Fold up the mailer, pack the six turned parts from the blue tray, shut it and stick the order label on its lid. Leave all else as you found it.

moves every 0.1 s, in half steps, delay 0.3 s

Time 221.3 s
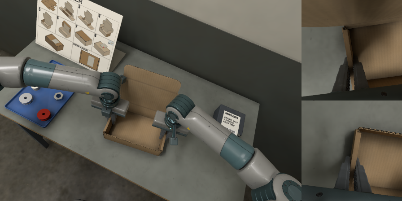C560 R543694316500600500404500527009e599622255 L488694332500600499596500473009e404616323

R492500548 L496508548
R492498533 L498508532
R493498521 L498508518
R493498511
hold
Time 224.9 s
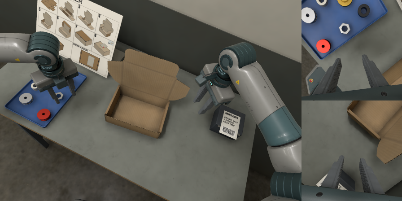C560 R571651331498600500481500598039e602601253 L440670339496600503575501566053e359600317

R531466524500548502500 L418518473507458506500
R527474523500542502500 L428518475505464505500
R522480520500534502500 L439514478503470505504
R513488514500522500500 L460508486501480502500
L480504491501490502497
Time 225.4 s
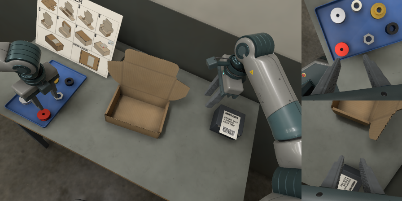C560 R578645336496600500514500599039e600598255 L424674335490599506552500585057e347602312

hold
R500498498502502500500
Re497494503
hold
hold
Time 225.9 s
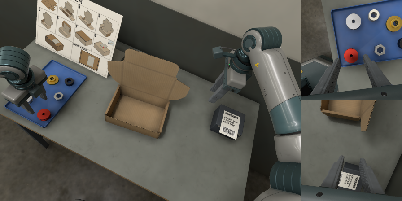C560 R580643338495600501526501597039e599597256 L418675333487599506542500591058e344602310

hold
hold
hold
hold
R499496496 L499496498
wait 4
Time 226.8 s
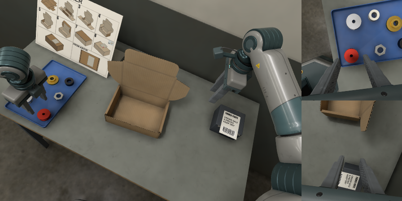C560 R580643338495600501526500596039e600597256 L418675332487599506542500591058e344602310

L497510495
L497524495
L498540493
L498552493500498500500
L498560493e501528502
Re497498505 L497562495
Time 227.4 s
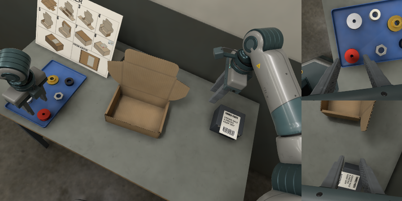C560 R580643338495600501526500596039e600597256 L418678332487599506542500591058e344604310

L496564499500500498500
L496562499
L499556498
L499544496
L501528496
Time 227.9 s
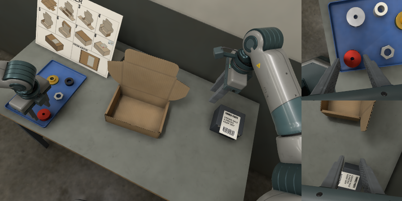C560 R580643338495600501526500596039e600596256 L418690332487599505542500591058e344609311

hold
hold
hold
hold
L500500500500500500482
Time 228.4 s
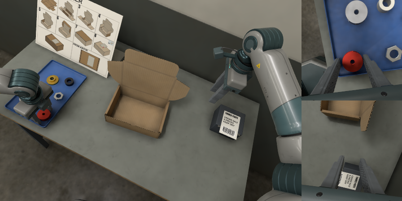C560 R580643338495600501526500596039e600596256 L418696331488599506542500591058e344613311

L500502502
hold
hold
hold
hold
hold
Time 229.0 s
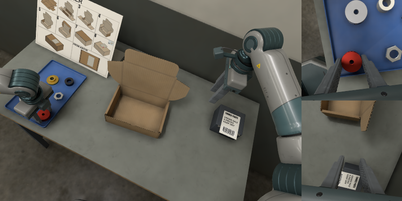C560 R580643338495600501526500596039e600596256 L418697332488599506542500591049e344613311

L498480500500500502500
L500458500500502502500
L515430500500510502500
L534416496500522500500
L563414497500532500500
L583422498500538500500
L591438498500542500500
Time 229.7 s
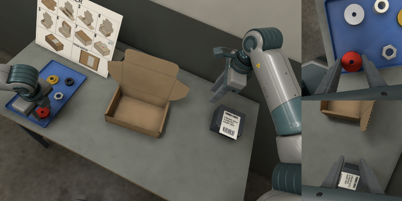C560 R580643338495600501526500596039e600596256 L420688332487599506546501589049e346609311

L588454496500544500500
L584466495500546500500
L580472494500546500500
L578476493500546498500
L578480495500544498500
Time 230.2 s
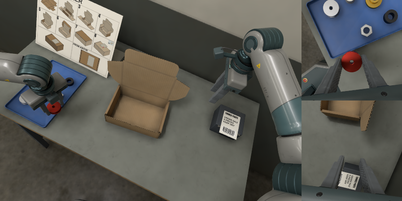C560 R580643338495600501526500596039e600596256 L436677332489599509569501573049e359602317

L577482499500544498500
L579486499500544498500e566490515
L582490500500546498500
L587492497500546500500
L590496496500546500500
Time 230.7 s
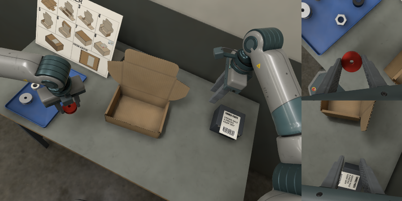C560 R580643338495600501526500596039e600596256 L452673331493599512588501548049e372601321

L592498495502544500500
L596498497502544499500
L599496498500544498500
L605496500500546498500
L610498499500546498500
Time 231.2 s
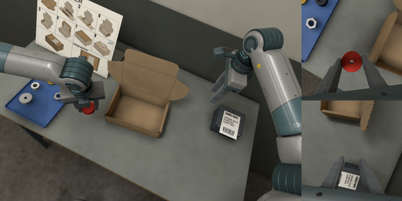C560 R580643338495600501526500596039e600597256 L470673331496599514598501519049e387600323

L612500498500546498500
L614502496500544498500
L613506494500540498500
L611512493502534499500
L597518494502526499500
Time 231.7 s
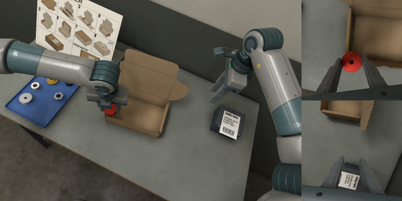C560 R580643338495600501526500596039e600597256 L492673332501599513599501488049e406601323

L576520494502518499500
L548516498
hold
hold
hold
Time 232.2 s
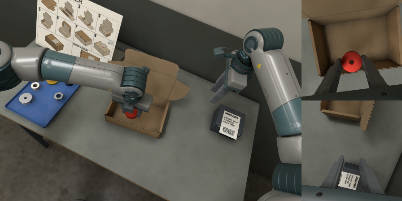C560 R580643338495600501526500596039e600597256 L510676331503599513596501471049e422604321

hold
hold
L496512499
L496528501
L496550501
L498564500
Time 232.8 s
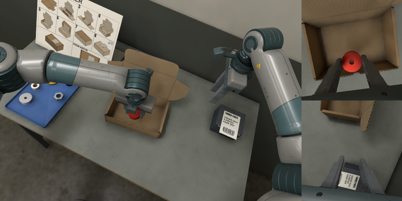C560 R580643338495600501526500596039e600597256 L511677331504599514596500471049e423604320

L499570498
L496570499500500500500
L494562499
L494552499
L495534497
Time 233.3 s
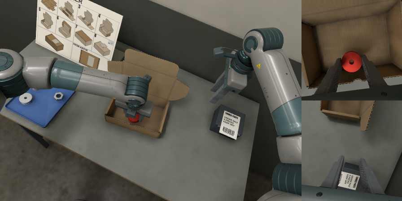C560 R580643338495600501526500596039e600597256 L511689331504599513596500471049e424611320

hold
hold
hold
hold
L498498500500500500514
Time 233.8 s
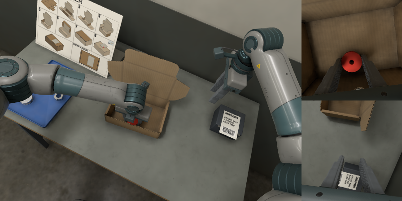C560 R580643338495600501526500596039e600597256 L510696331504599513596500471049e424616320

L498498500500500500508
hold
L499498498
hold
hold
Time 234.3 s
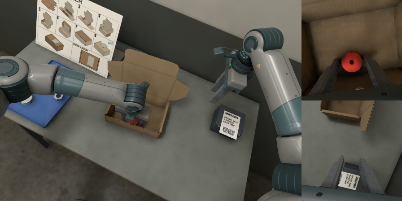C560 R580643338495600501526500596039e600597256 L510697331504599513596501471057e424616320

L499494498
L502476499
L504452499
L500418500
L492394500
L473394501
L451408506
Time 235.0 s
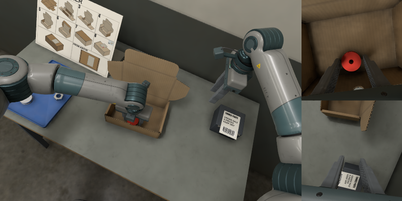C560 R580643338495600501526500596039e600597256 L511693331504599513596500471057e424612320

L420436513
L394458518498500500504
L379478521
L377492520
L376498518500498500500
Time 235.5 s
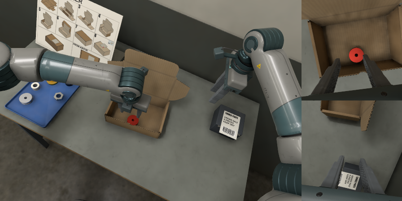C560 R580643338495600501526500596039e600597256 L503675333504599514596500471057e413602322

L376500518
L374500517
L374498517
L372496517
L372496517e386494479
